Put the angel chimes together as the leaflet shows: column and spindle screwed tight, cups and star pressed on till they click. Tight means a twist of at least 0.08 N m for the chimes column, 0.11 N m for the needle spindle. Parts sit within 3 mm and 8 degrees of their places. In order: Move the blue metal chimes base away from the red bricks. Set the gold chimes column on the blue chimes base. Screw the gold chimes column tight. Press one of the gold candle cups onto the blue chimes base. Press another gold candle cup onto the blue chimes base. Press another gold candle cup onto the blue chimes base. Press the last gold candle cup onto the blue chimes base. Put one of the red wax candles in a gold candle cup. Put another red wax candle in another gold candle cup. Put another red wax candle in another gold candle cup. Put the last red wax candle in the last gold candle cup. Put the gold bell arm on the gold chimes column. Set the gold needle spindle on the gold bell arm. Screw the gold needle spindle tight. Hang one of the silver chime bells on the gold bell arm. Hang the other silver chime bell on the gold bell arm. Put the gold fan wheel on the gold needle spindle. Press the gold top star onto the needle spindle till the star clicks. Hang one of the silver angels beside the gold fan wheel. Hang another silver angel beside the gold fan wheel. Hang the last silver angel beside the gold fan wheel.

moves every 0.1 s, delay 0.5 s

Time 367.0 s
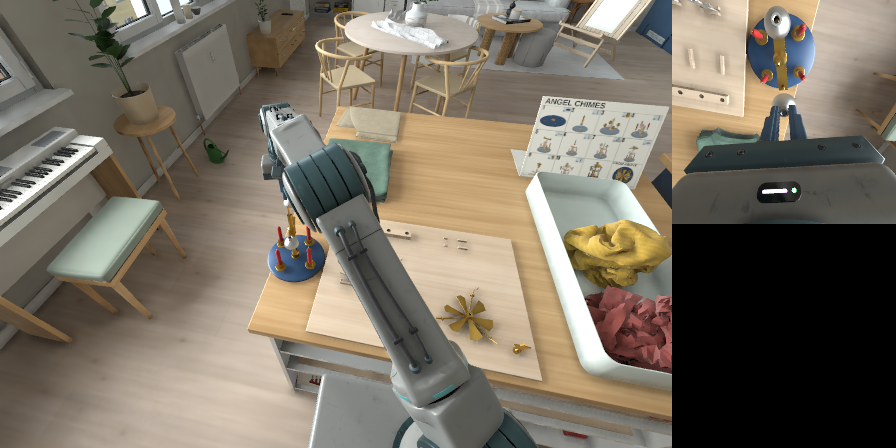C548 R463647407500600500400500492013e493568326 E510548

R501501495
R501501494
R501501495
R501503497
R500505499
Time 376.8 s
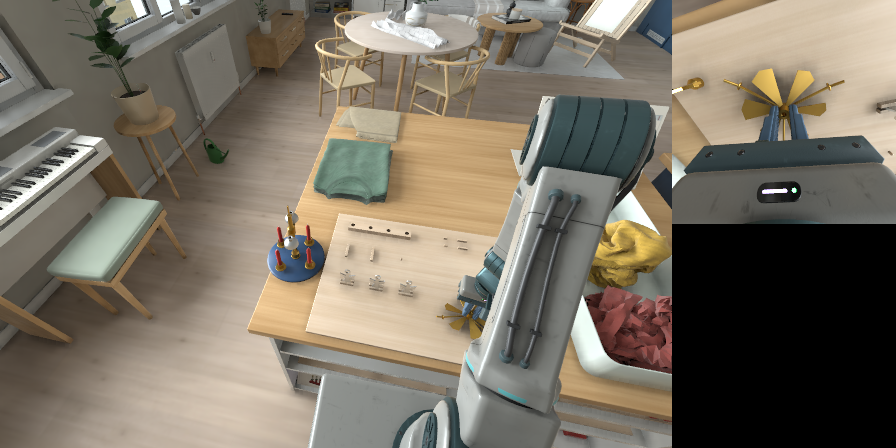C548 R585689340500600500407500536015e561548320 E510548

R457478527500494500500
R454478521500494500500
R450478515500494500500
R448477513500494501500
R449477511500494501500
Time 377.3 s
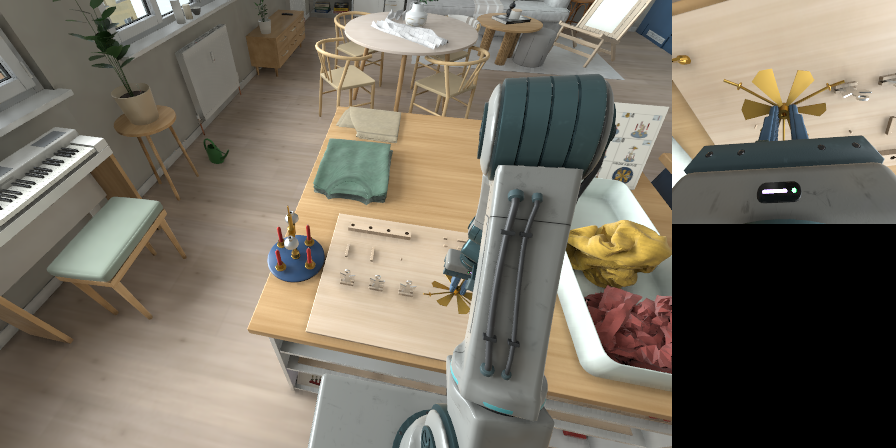C548 R573675352501600500405501530015e544541316 E510548

R449476511500494500500
R449476512500494500500
R449475513500494500500
R451476516500494500500
R451476519500494501500e482503496
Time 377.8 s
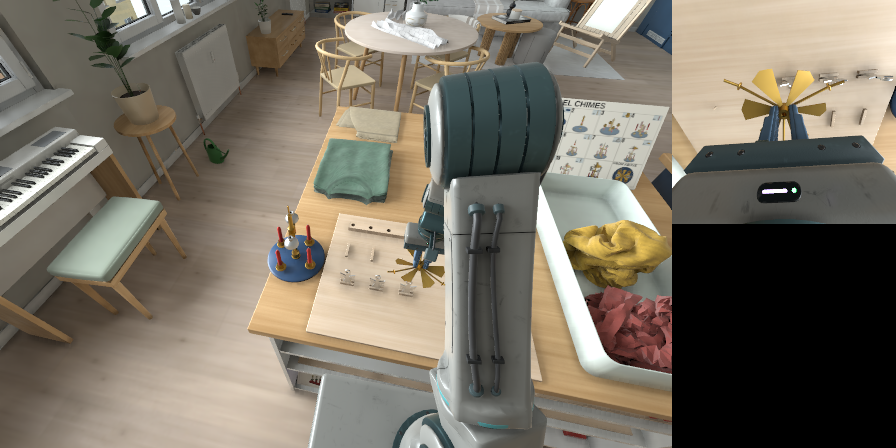C548 R548663362501600500402501520015e528537310 E510548

R451477521500493501500
R452477522500493500500
R452477522500494500500
R452477523500494500500
R452477523500494500500
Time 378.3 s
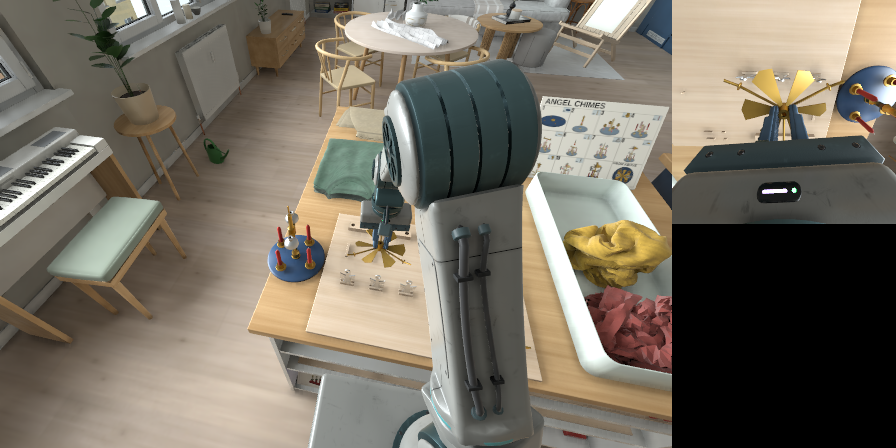C548 R522651369501600500400501509015e518535303 E510548

R452477522500494501500
R452477522500494501500
R453477522501494501500
R456482521501494500500
R462489518500495500500
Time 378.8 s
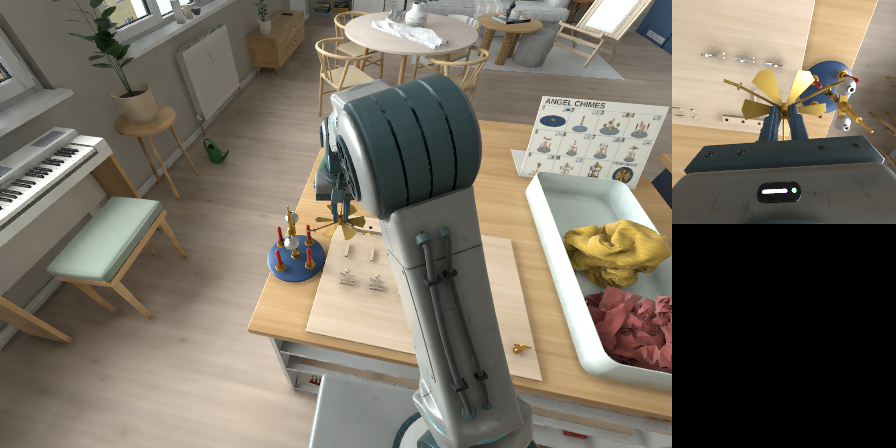C548 R496638380501600500400501498015e509538304 E510548

R474503512500497500500
R486514507500498501500
R495516502e493508503
R499513500e495504501
R500507500
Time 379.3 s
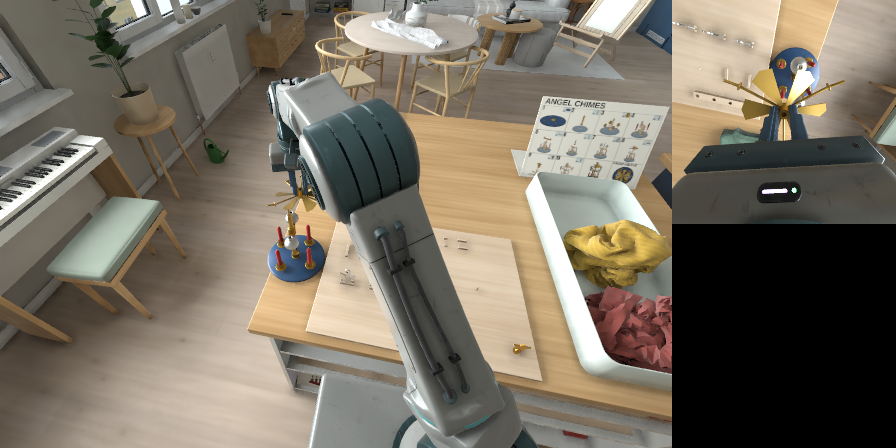C548 R472627392500600500401500487015e501547311 E510548

hold
hold
hold
hold
hold
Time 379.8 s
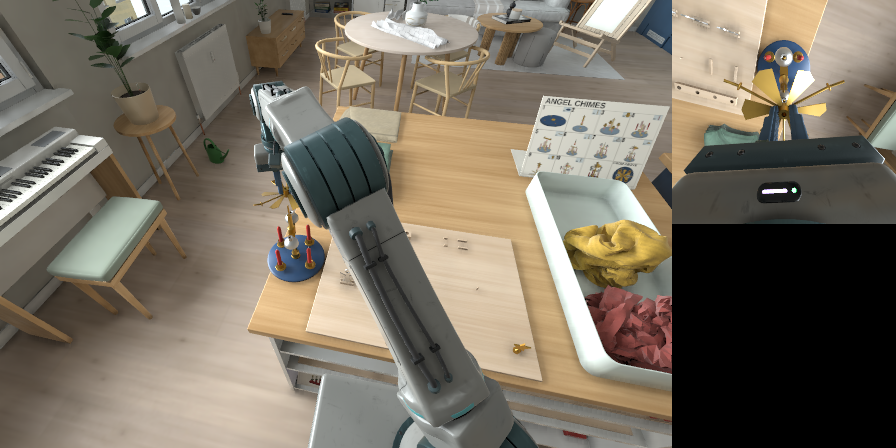C548 R464631395500600500401500483015e496554315 E510548

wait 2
R501501495
R501502490
R501502487
R501501488
R501501492
hold
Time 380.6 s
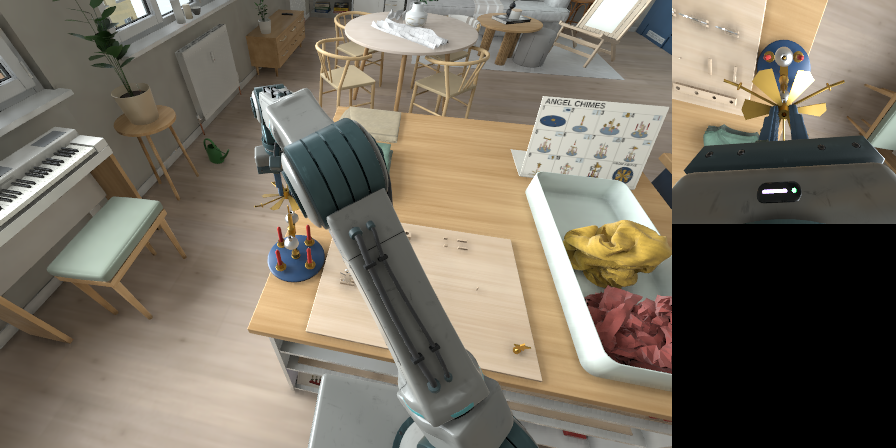C548 R464632395500600500401500483015e496554316 E510548

hold
hold
R501501500
R501503500
R500505500
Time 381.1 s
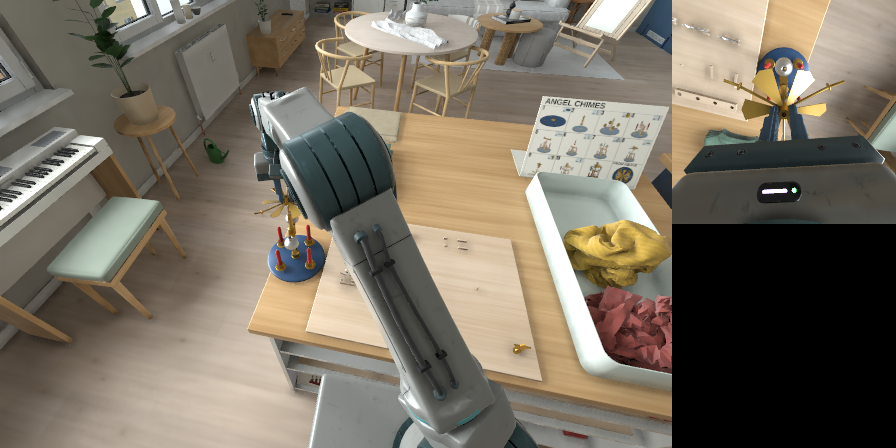C548 R465633390500600500401500483015e496550312 E510548

R500506500
R500506500
R500505500
R500505500
R500505500
R500505500
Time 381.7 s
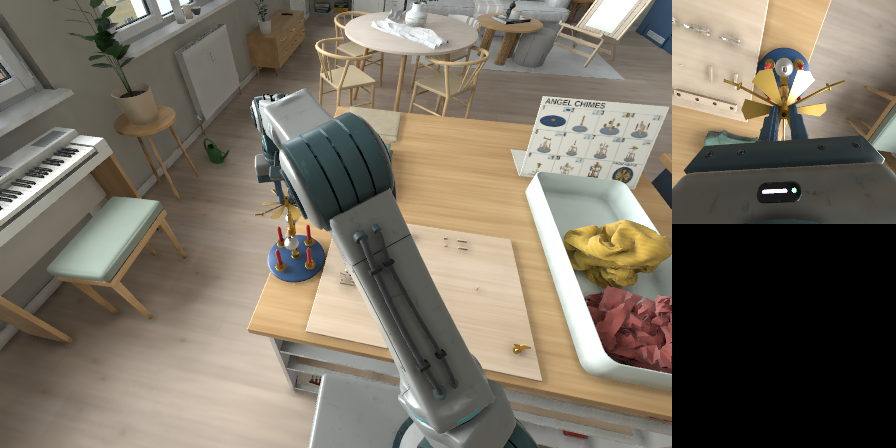C548 R465635390500600500401500483015e496551312 E510548

R500505500
R500505500
R501505500
R501506500
R500506500
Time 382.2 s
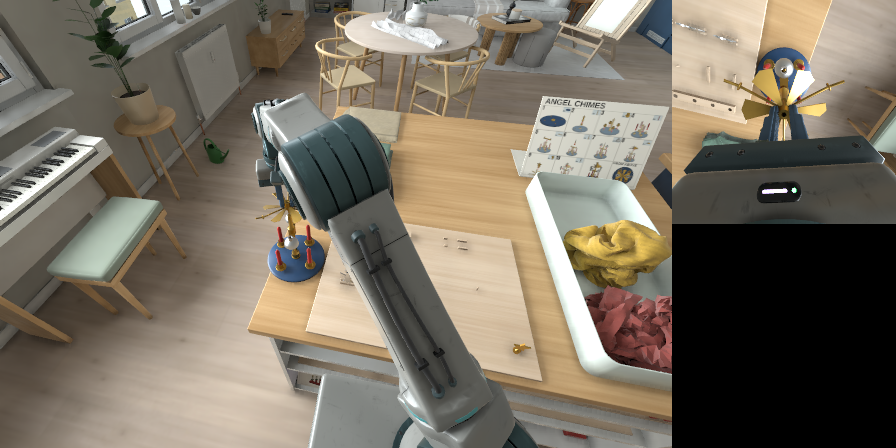C548 R465638390500600500401500483015e496551313 E510548

R500506499
R500505499
R500505500
R500505500
R500505500
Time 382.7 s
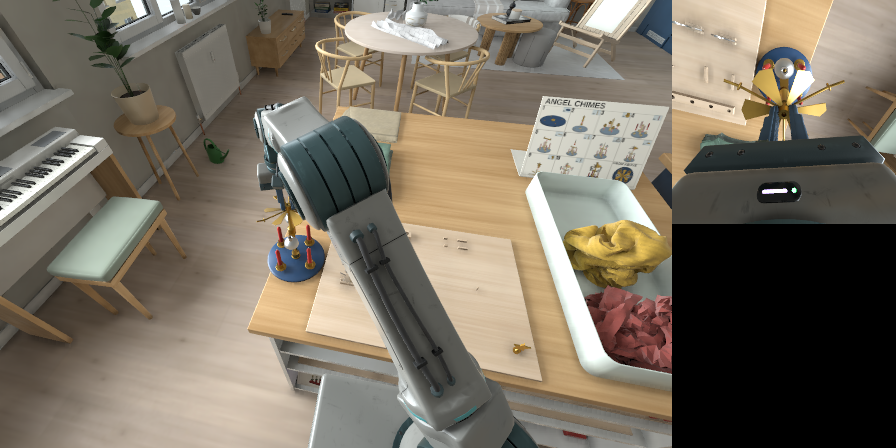C548 R465641390500600500401500483015e495552313 E510548

R500505500
R500504500
hold
R500500500
hold
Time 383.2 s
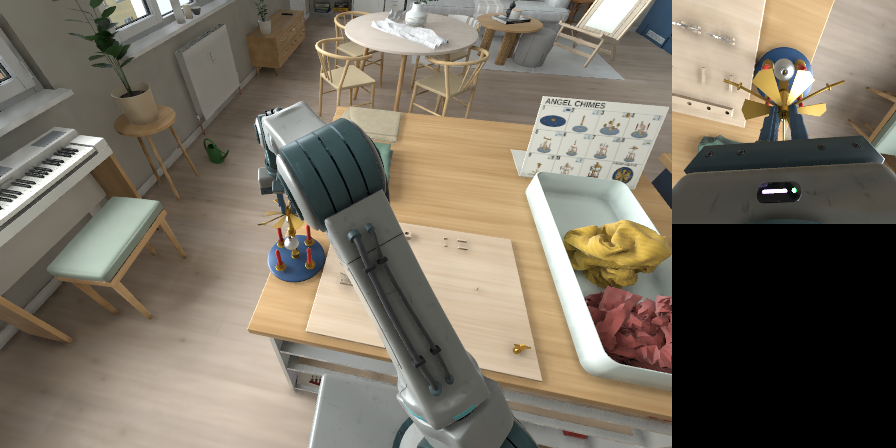C548 R465644390500600500401500483015e495553314 E510548

hold
hold
hold
hold
hold
hold
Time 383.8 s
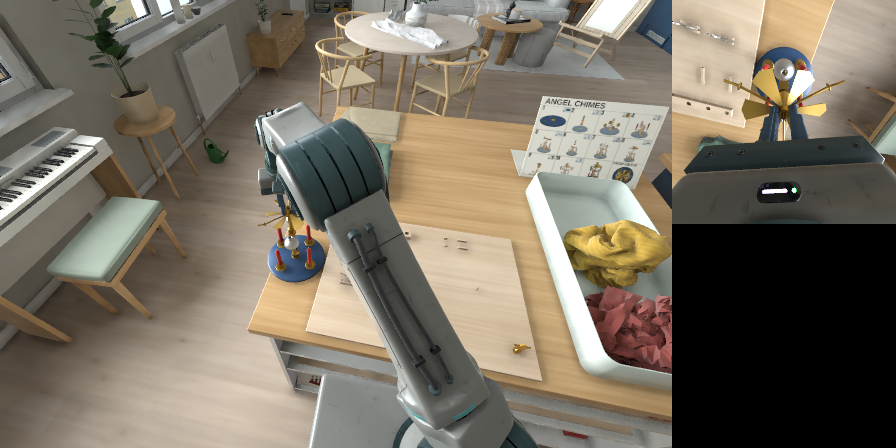C548 R465644390500600500401500483015e495553314 E510548

hold
R501500500501500500514
R501500500501500500513
hold
R500500500
R500497500
R500490500
R501480499
R502470499500499500500
R508470496500498500494
R519479491500496500500
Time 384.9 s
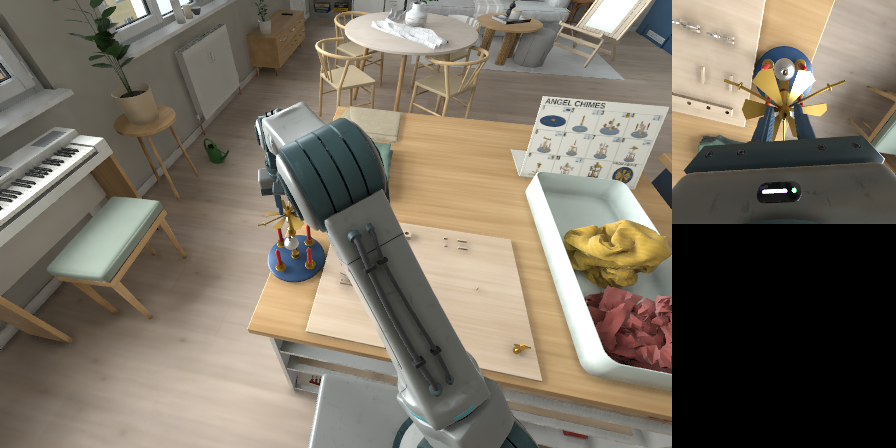C548 R465644390500600501401500483028e495553314 E510548

R531494484499493500500
R541506479499490500500
R546514476500489500500
R549516476500488500500
R549516475500488500500
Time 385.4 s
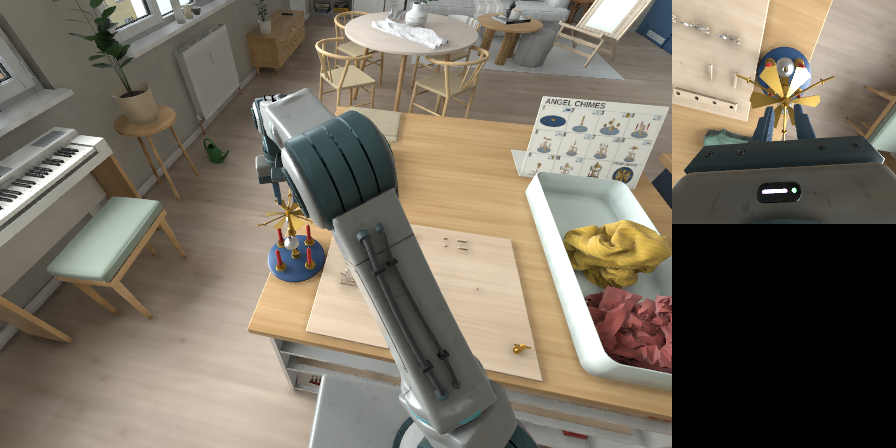C548 R466633390500600501402500482024e498549311 E510548

R549517475500489500500
R549517476500489499500
R549517477500488499500
R550517480499488500500e517493494
R551517484499488500500e517496499
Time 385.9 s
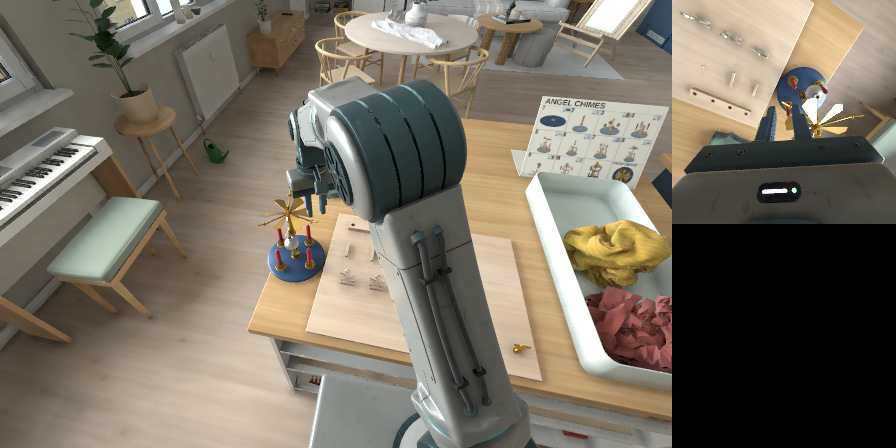C548 R487636379500600500406500465022e509538304 E510548

R552518489500488500500
R553518492500488500500
R554518493500488500500
R554517493500488499500
R554517493500488499500
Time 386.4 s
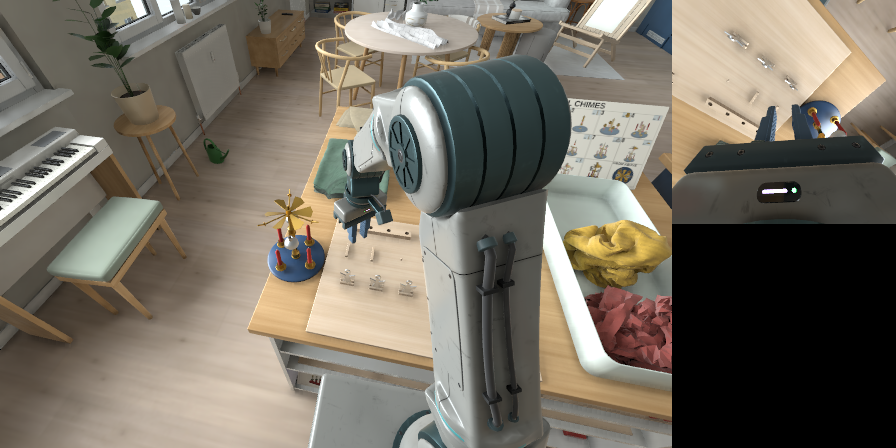C548 R512645367500600500416500446022e521532298 E510548

R554516493500489500500
R554516492500490500500
R553515490500490500500
R551515485500489500500
R550514480500490500500
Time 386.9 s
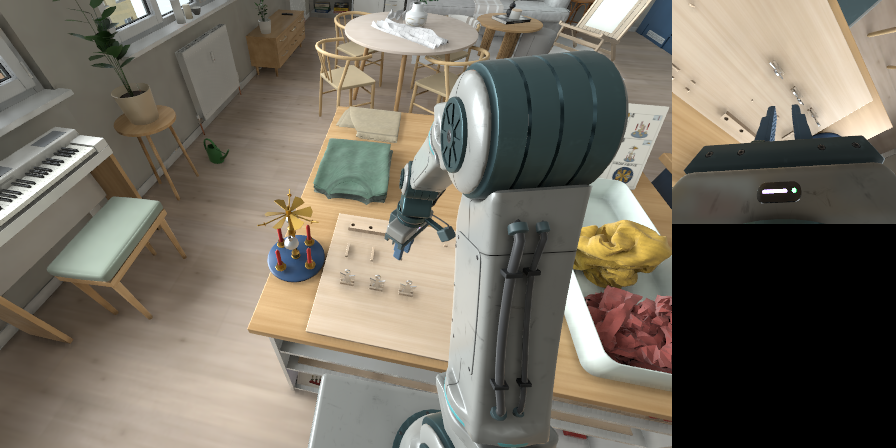C548 R540655363500600500429500429022e532532302 E510548

R549514476501490499500e527504501
R549514474501490499500e528505500
R546514472500490500500
R543515468500491500500
R538515463500490500500
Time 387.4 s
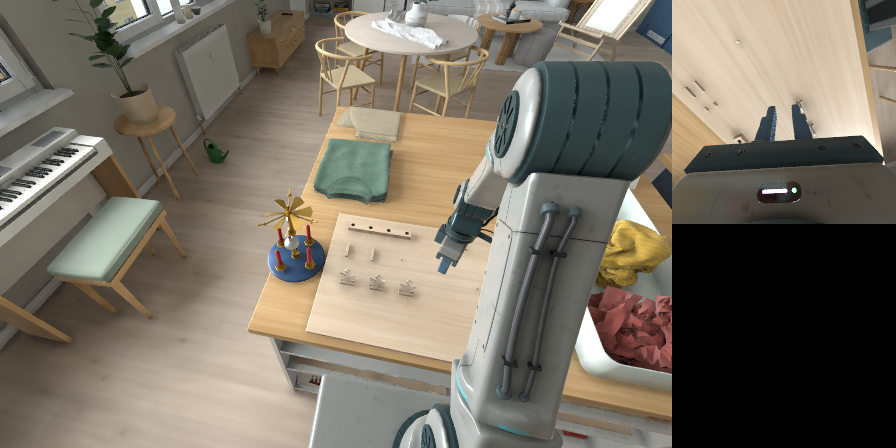C548 R568663357500600500444500417022e547535307 E510548

R532515458500490500500
R528514456500490500500
R526514456500490499500
R521512462500492499500
R514509473500495500500
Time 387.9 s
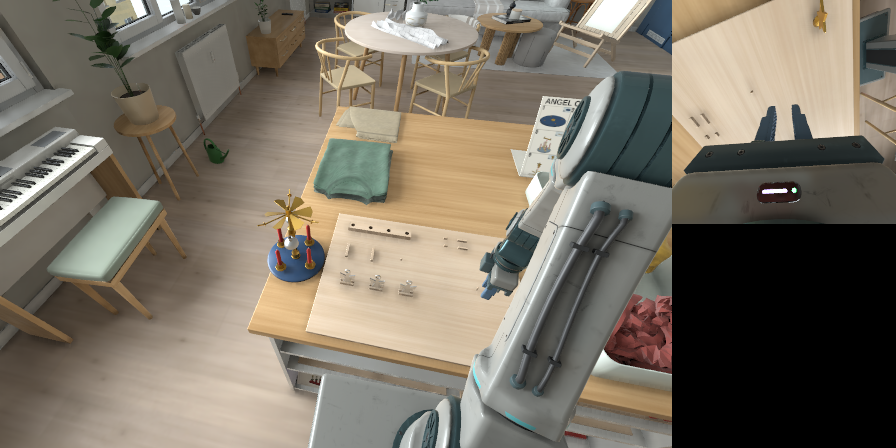C548 R592671343500600500460500408022e563538306 E510548

R509505485500497500500
R504502494
hold
hold
hold
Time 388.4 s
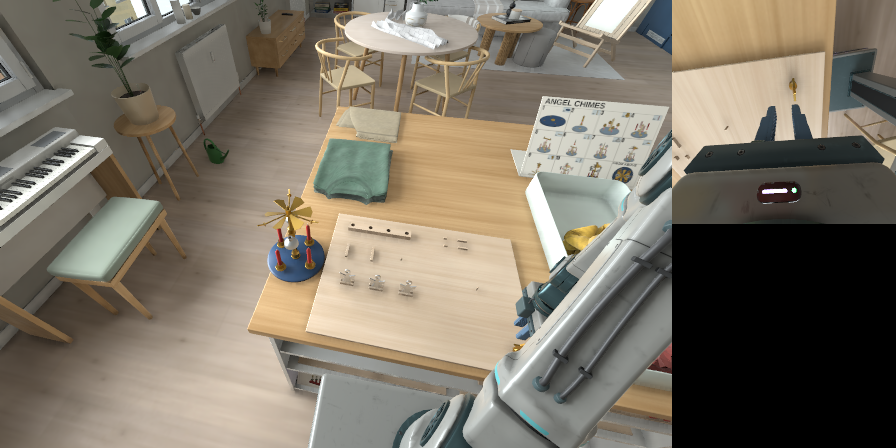C548 R607678322500600500476500403022e578540298 E510548

hold
hold
R501503499
R501508499
R501516499
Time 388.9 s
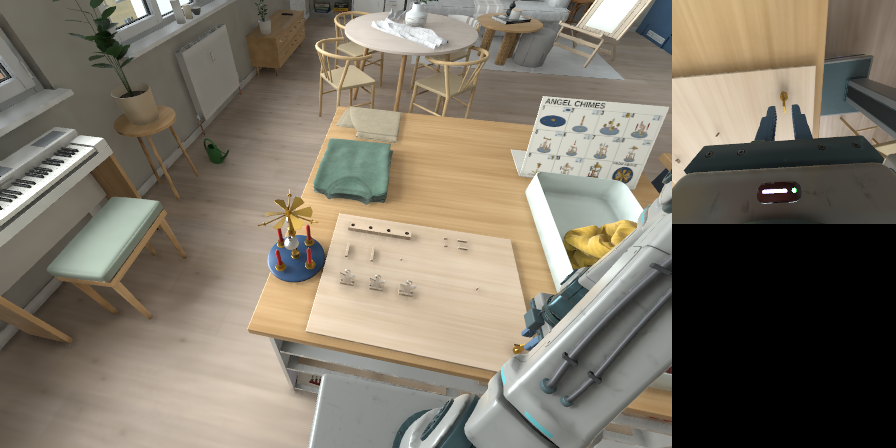C548 R609680318500600500479500402022e581540296 E510548

R501522500
R500520500
R500513500
R500506500
hold
hold
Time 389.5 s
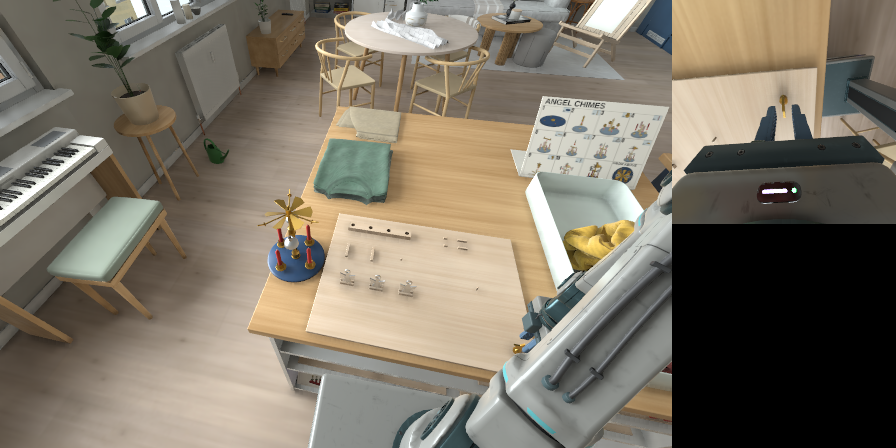C548 R610684317500600500479500402022e584542298 E510548

R500499500500500500478
hold
R500500500
hold
hold
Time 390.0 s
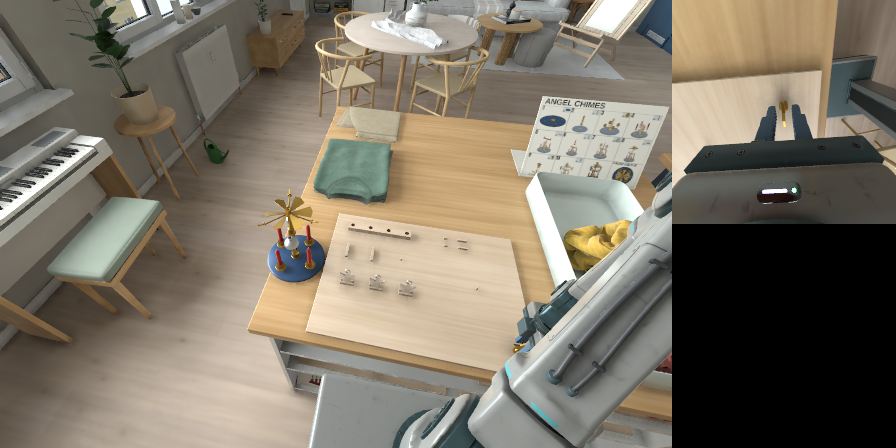C548 R610689317500600500479500402022e588547301 E510548

hold
R500493500
R500485501
R497476504500501500500
R493470511500502500500
R487471523500505500500e467483502
R481475535500508500500
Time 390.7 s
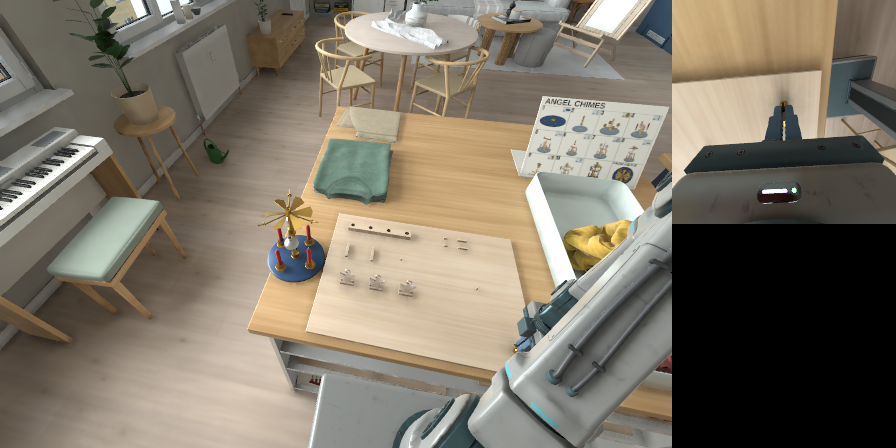C548 R610689317500600500479500402004e588547301 E510548

R475480544499510500500
R473483546499511500500
R468484544500511500500
R464484540500511500500
R458484534500511500500
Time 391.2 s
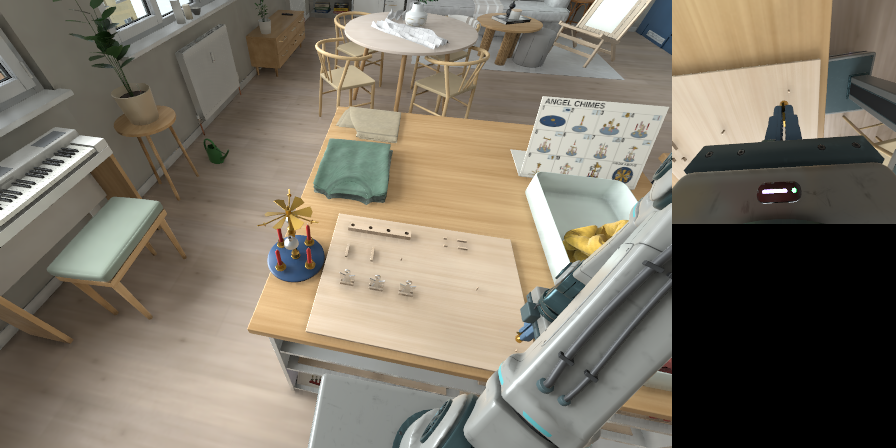C548 R607677322500600500475500403004e577539298 E510548

R454485529500511500500
R451485526501510500500
R450485524500510501500
R449484521500511501500
R448484517500511500500
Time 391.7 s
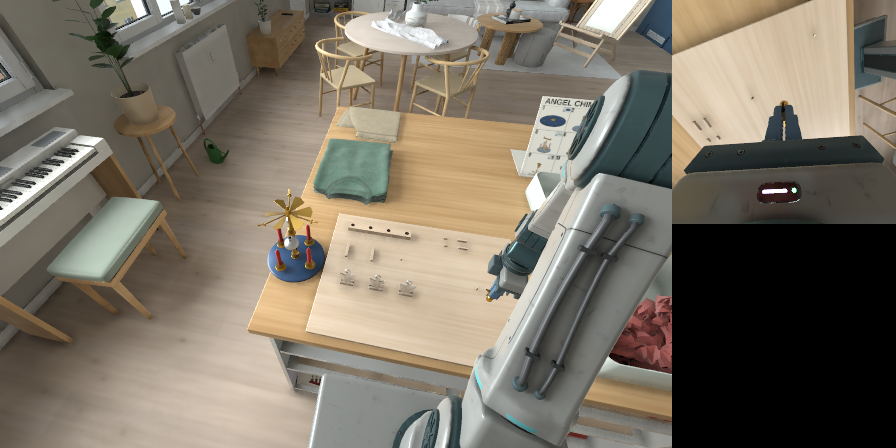C548 R592668344500600500457500409004e560536305 E510548

R446483511500511500500
R446483508500512500500e471494488
R446483507500512500500
R445482507500512500500
R446481508500513500500
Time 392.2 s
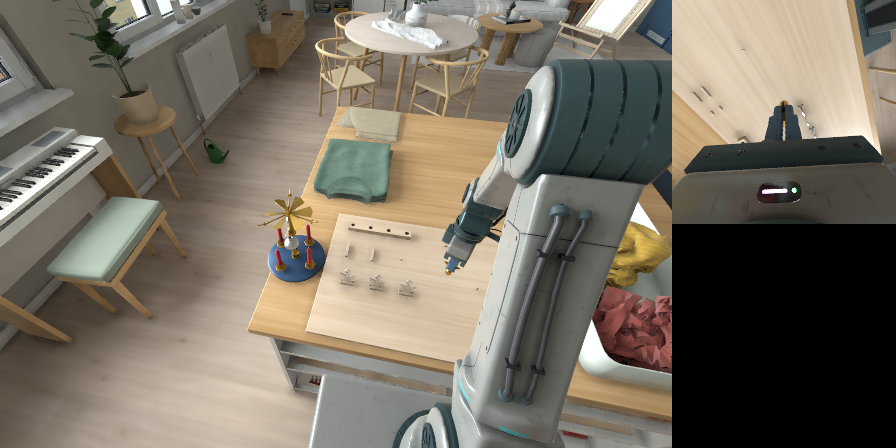C548 R566659358500600500441500419004e545534305 E510548

R447481509500514501500
R447481511500514501500
R447481513500513500500
R448481516500513500500
R450482520500513500500
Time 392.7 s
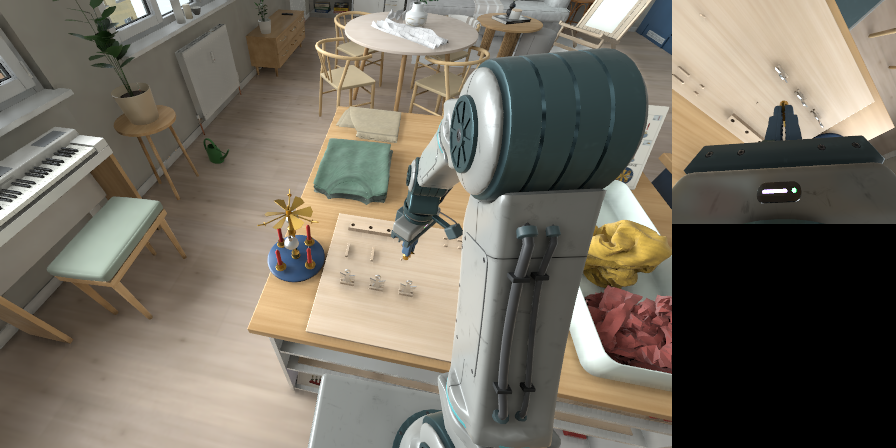C548 R538650363501600500425501434004e531531299 E510548

R451482524500513500500
R451482525500512500500e474513512
R450482526500512501500
R450482526500512501500
R452483526500512500500
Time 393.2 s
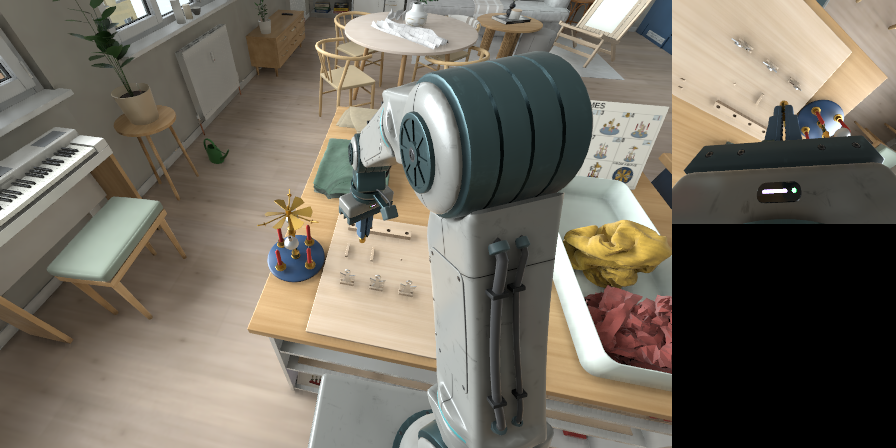C548 R510640369501600500411501454004e521532298 E510548

R453484525501512500500
R459490521501511500500
R467496516500508501500
R481502510500505501500
R492505506
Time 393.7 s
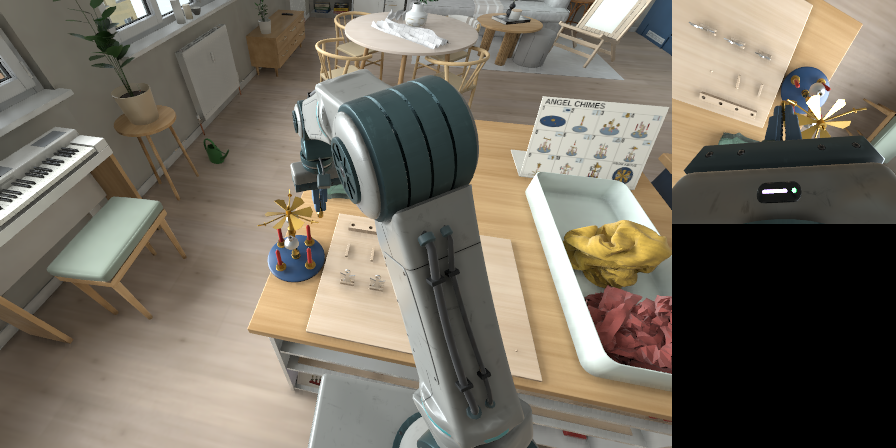C548 R484631382500600500403500475004e508539304 E510548

R498504502
R500502500
hold
hold
hold
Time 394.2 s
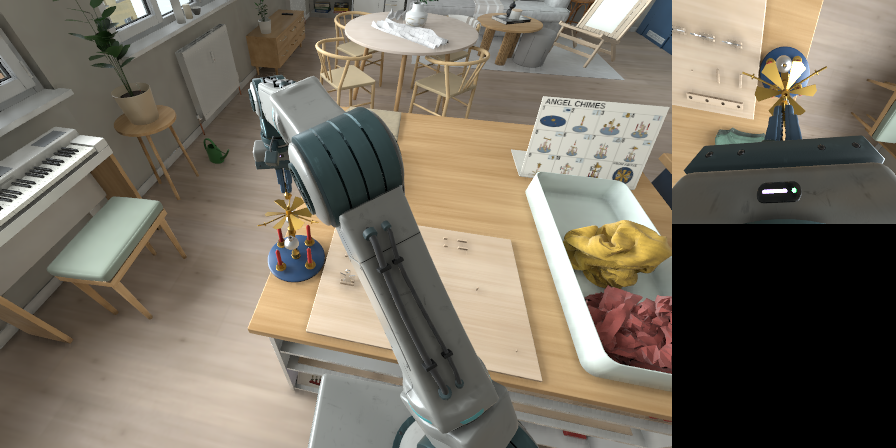C548 R465627391500600500400500491004e498550312 E510548

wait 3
R500500499500501500500
R501501497
R501502495
R501502495
R500503497
R500504498
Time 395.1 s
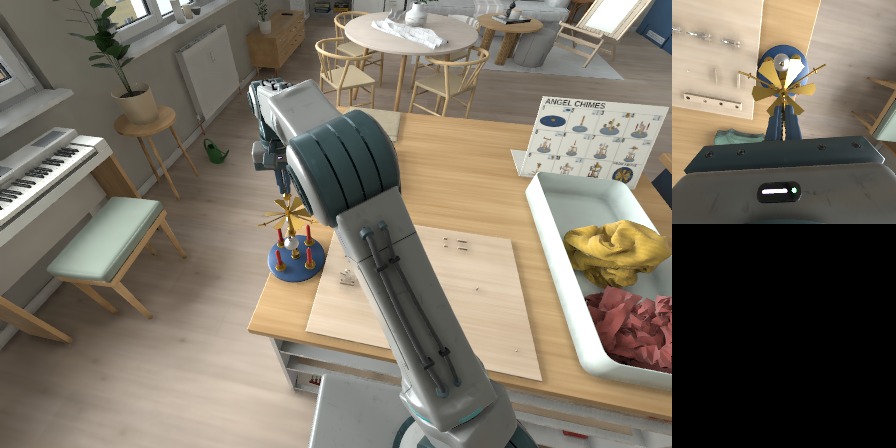C548 R464628392500600500400500492004e498550313 E510548

R500505499
R500505500
R500505500
R501505500
R501505500
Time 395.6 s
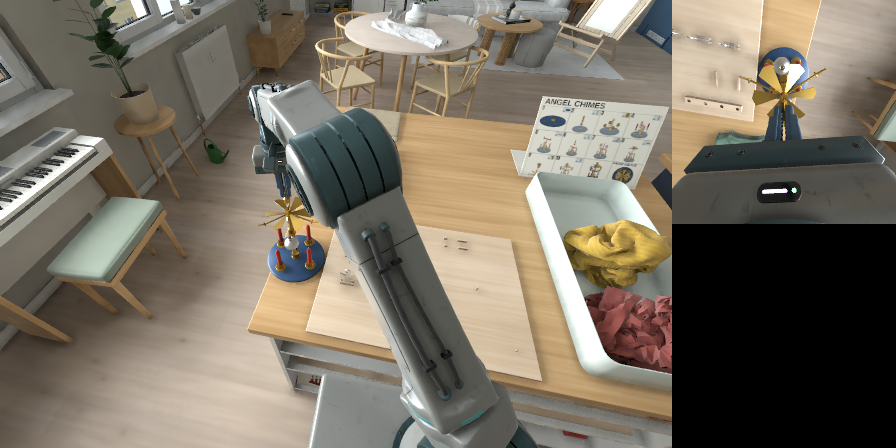C548 R465629390500600500400500493004e498549312 E510548

R500506500
R500506500
R500506500
R501505500
R500505500
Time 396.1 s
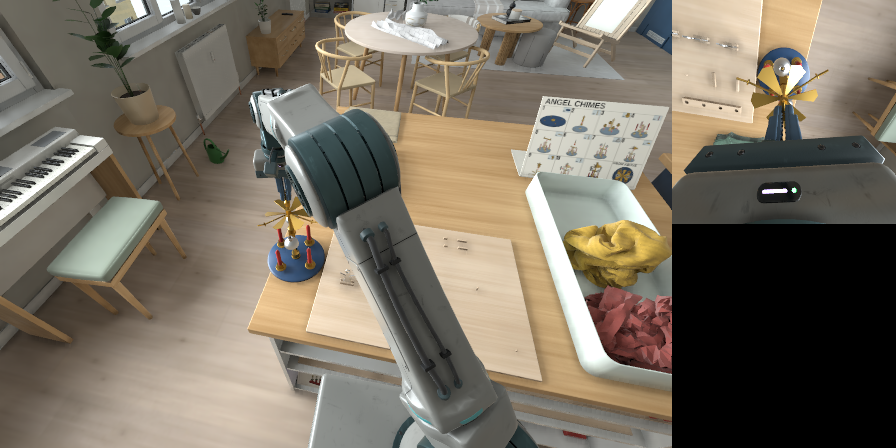C548 R465632390500600500400500492004e498550312 E510548

R500505500
R500506499
R500507499
hold
R500507500
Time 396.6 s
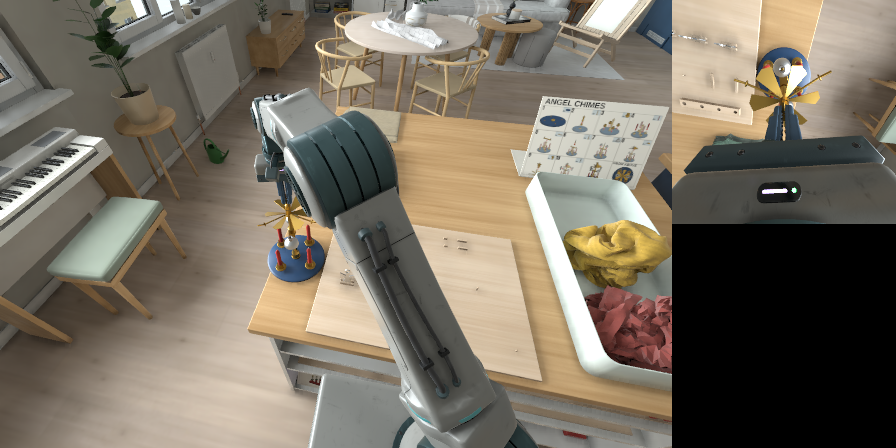C548 R465635390500600500400500493004e497550313 E510548

hold
hold
R500505500
R500502500
R500501500
R500499499
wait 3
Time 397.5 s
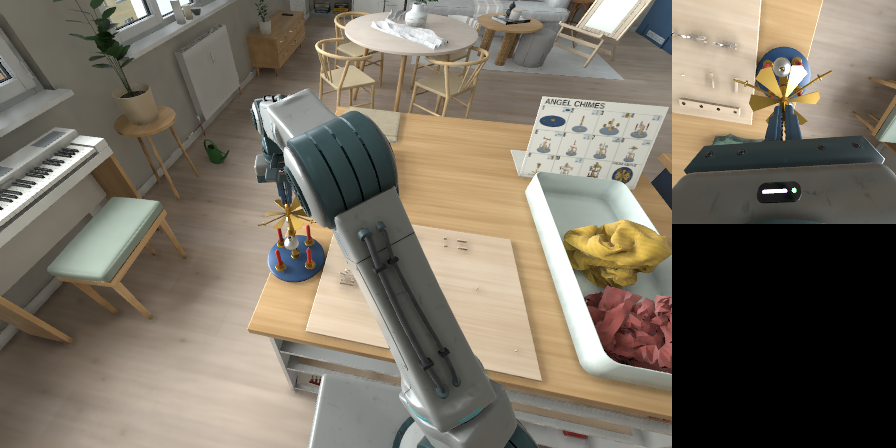C548 R465635390500600501400500493004e497550313 E510548

hold
R500499500500500500516
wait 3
R500499500
R500494500
R501486500
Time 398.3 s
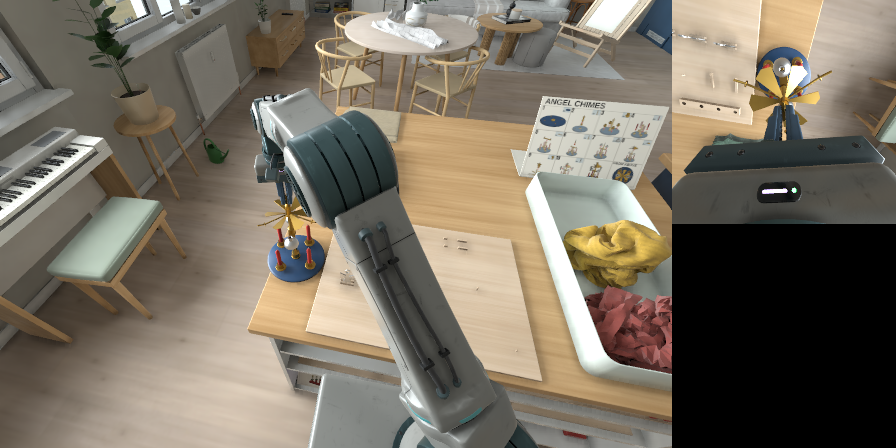C548 R465635390500600501400500492019e497550312 E510548

R501475500
R501466499500500500538
R505467498500501500500e503492492
R512476495
R522494491500502500500
R532511487500503500500
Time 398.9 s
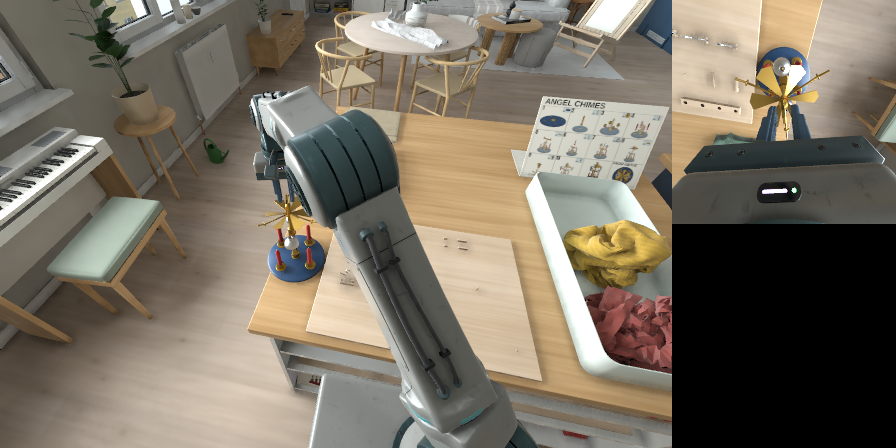C548 R465632390500600500400500492020e498550312 E510548

R539524485499504500500
R541528483499504500500
R542530483500504500500
R543529482500504500500
R543529482500505499500
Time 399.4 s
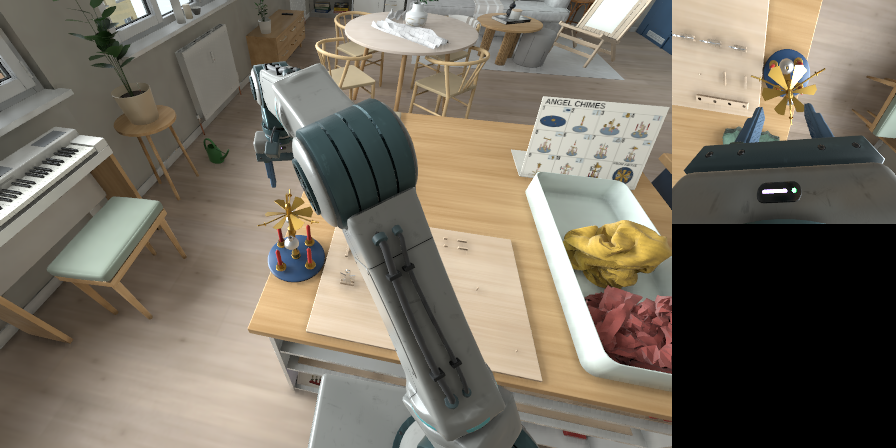C548 R470620388500600501400500494058e501544307 E510548

R542530483500505499500
R542530483500504500500
R542530483500504500500
R542529483500504500500
R542529483500504500500
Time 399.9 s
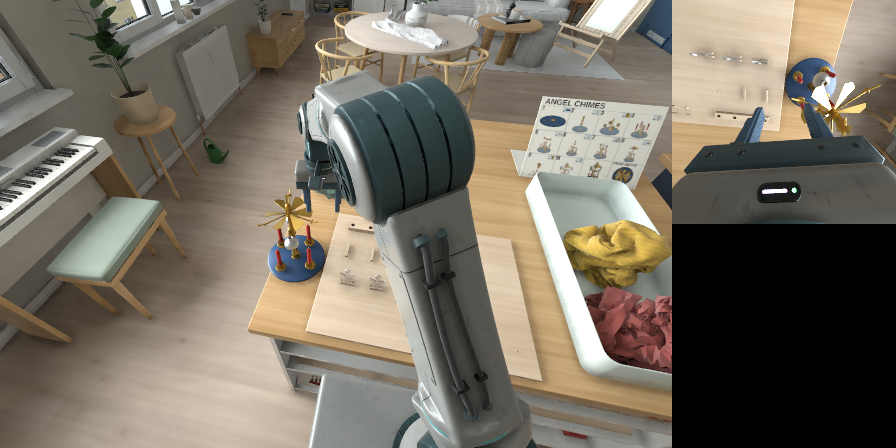C548 R490634380500600500400500501058e509538303 E510548

R542529483500504500500
R542530482500505499500e510504511
R542530483500505499500e511506513
R541529483500504500500e514507515
R539528484500504500500
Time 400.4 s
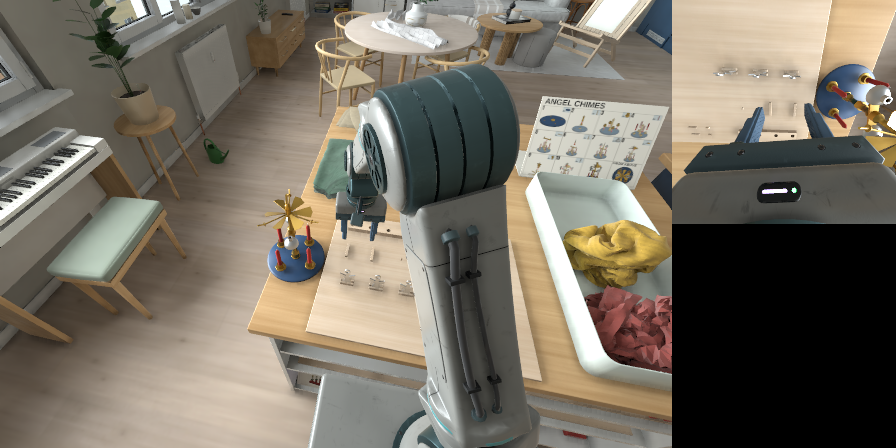C548 R512650371500600500400500509058e516535303 E510548

R535526486500503500500
R525521490500502500500
R515514494500501500500
R506506497
hold
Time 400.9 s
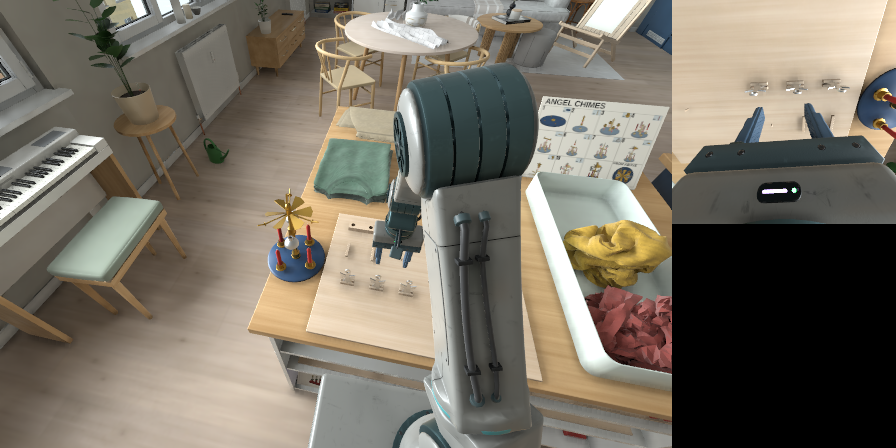C548 R534665362500600500401500517058e523537309 E510548

R500500500
hold
hold
hold
hold
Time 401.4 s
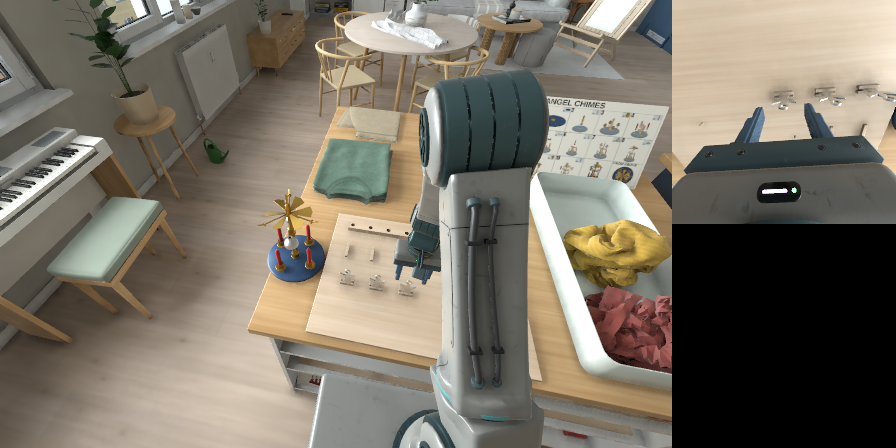C548 R546675357500600500402500521058e530541315 E510548

hold
R501502500
R501505501500501500500
R501511502
R500517502
R500521501
R500521500
R501515500
R500508500
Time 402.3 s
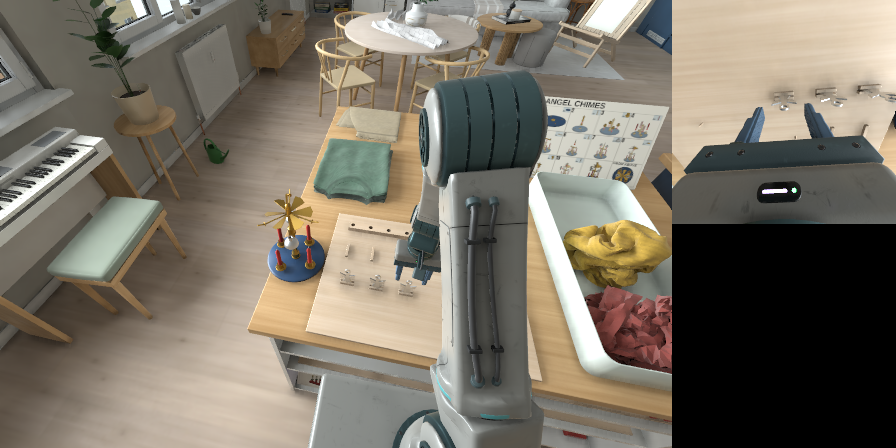C548 R546676358500600500402500521058e530541316 E510548

R500503500
hold
hold
R500500500500500500460
R500500500500500500460
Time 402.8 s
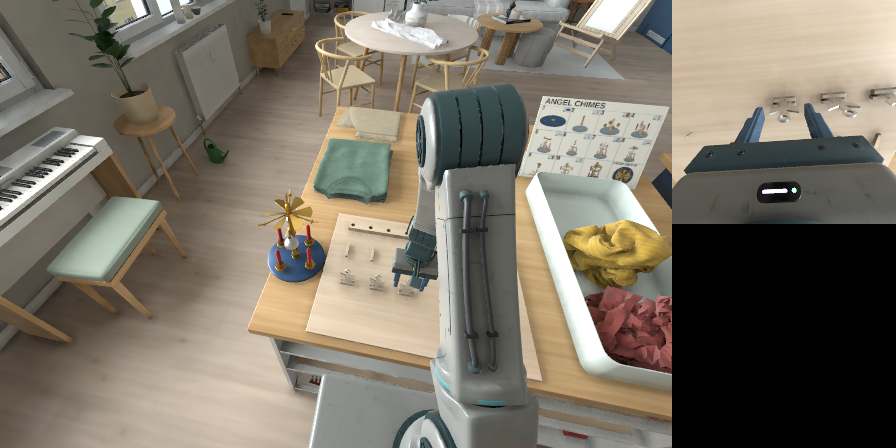C548 R546685358500600500402500521058e532547323 E510548

R500500500500500500460
R500500500500500500490
R500500500500500500490
R500500500500500500490
hold
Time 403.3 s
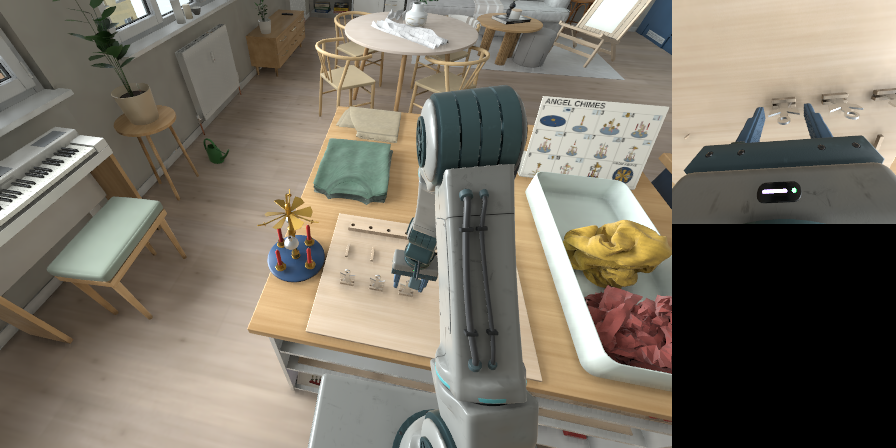C548 R546686358500600500402500521043e532547323 E510548

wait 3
R500494500
R500486500
R498476501500501500500
R496471502500503500500
R491473504500508500500
R486479506500513500500
R482485509499516500500
R480489510499517500500
R480491508500518500500
